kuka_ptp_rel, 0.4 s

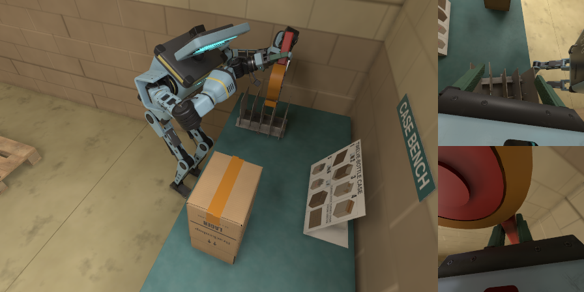R joints 134 27 -73 109 8 -53 -138, 584 15 592, 81 49 33, -21 76 -62, 23. L joints 107 48 -33 101 116 -103 -28, 471 217 385, 0 -67 -74, -100 0 1, 100. Torso joints 354. Base. Camera 913 -966 1070, -38 59 -72, 82 57 4

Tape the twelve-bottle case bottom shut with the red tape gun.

R: PTP_REL {A1 -2.06, A2 0.24, A3 1.37, A4 -1.92, A5 3.58, A6 -0.87, A7 3.08}
R: GRIP(0.0)
L: PTP_REL {A1 0.05, A2 -0.10, A3 -0.07, A4 -0.08, A5 -0.07, A6 -0.01, A7 0.01}
